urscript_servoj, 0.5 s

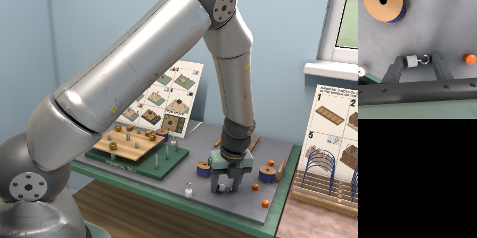R joints 45 42 23 112 -10 24 -56, 504 -185 26, 17 13 -98, 60 -80 0, 54. Torso joints 480. Base. Camera -250 -387 539, 84 40 -38, 44 -89 5
servoj([0.7880, 0.7274, 0.4038, 1.9507, -0.1771, 0.4200, -0.9814])
rq_move(130)
set_torso([0.480])
set_base([0.000, 0.000, 0.0000])

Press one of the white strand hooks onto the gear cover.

servoj([0.7807, 0.6977, 0.4036, 1.9343, -0.1668, 0.4868, -0.9661])
